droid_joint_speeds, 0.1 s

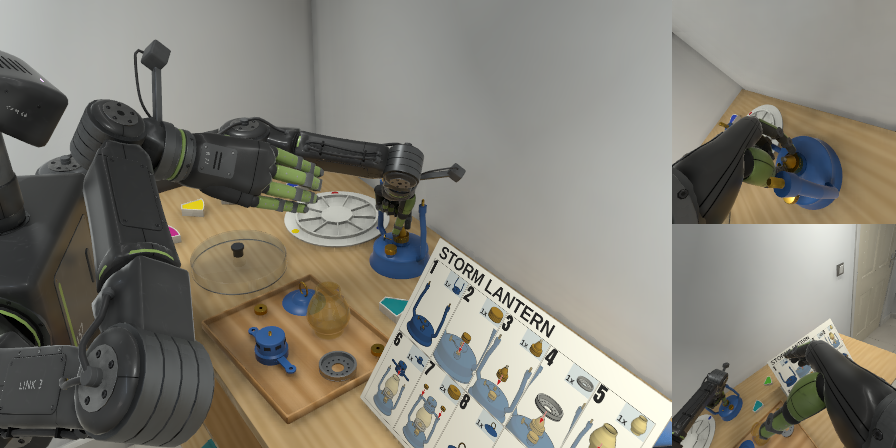R joints 118 34 -61 126 -104 93 -43, 378 -6 452, 34 73 -60, 91 -41 2, 96, tips 15 -12 123, 21 106 124, 4 106 125, -13 107 122, -28 104 102. L joints 88 35 -93 52 55 -96 105, 617 420 86, -1 0 -100, -3 -100 0, 1, tips 1 -36 124, 28 -59 125, 7 -45 69, -9 -41 62, -21 -40 56. Torso joints 358. Base. Camera 414 -817 870, 5 85 -53, 100 -7 -2

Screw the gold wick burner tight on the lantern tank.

[0.00, 0.00, 0.00, 0.00, 0.00, 0.00, 0.00, 0.00, 0.000, 0.000, 0.000, 0.000, 0.000, 0.000, 0.000, 0.000, 0.000, 0.000, 0.000, 0.000, 0.000, 0.000, 0.000, 0.00, 0.00, 0.00, 0.00, 0.00, 0.00, 0.00, 0.89, 0.057, 0.020, -0.002, -0.061, -0.024, 0.000, 0.000, 0.000, 0.000, 0.000, 0.000, 0.000, 0.000, 0.000, 0.000, 0.000, 0.000, 0.000, 0.00]
